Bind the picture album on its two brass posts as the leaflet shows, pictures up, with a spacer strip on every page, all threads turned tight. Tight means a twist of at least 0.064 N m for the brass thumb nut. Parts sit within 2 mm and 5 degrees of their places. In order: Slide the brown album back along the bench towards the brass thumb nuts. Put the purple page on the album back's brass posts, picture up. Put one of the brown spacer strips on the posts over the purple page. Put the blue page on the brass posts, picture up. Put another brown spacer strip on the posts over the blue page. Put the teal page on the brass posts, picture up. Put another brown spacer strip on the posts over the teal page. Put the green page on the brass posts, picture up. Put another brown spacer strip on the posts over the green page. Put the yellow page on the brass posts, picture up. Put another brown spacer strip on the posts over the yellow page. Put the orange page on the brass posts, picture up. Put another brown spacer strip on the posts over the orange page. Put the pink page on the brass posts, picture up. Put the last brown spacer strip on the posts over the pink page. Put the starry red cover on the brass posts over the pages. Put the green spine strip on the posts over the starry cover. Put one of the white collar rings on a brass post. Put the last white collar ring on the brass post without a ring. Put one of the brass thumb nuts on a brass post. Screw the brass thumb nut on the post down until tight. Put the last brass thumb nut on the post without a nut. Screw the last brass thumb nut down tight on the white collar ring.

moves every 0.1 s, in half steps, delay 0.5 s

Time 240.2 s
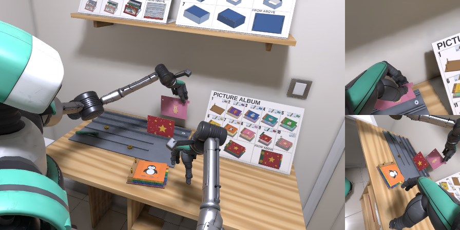C527 R516627404500600500460500592086t515496624i524597626m506597625r490541566l479539560e516606306 L522615519538592502474512404000t515459624i524448626m507447624r490458556l478458551e424606464

L488568429432500510500
L488576429428500510500
L488580429428500510500
L486580428430500511500e494536485
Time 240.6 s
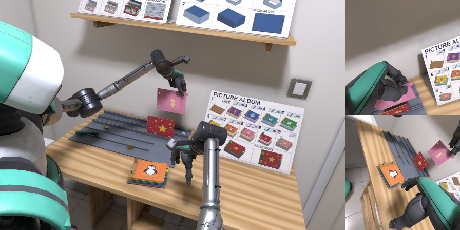C527 R516627404500600500460500592086t516496624i524597626m506597625r490541566l479539560e516606306 L517602502537593493474503404000t515459624i524448626m507447624r490458556l478458551e422604466

L486582428430500511500e484532491
L486582428430500511500e480532491
L486584428428500510500e483542481
L486582428431498509500
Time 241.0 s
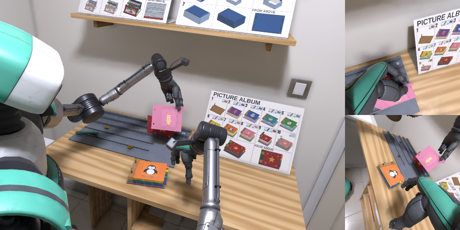C527 R516627404500600500460500592086t515496624i524597626m506597625r490541566l479539560e516606306 L514614485532582453476459412000t515459624i524448626m507446625r490458556l478458551e425610463

L487576430435498509500e490548469
L489558446449500508500e490530481
L493538464468500505500e493518489
L496520482483500502500
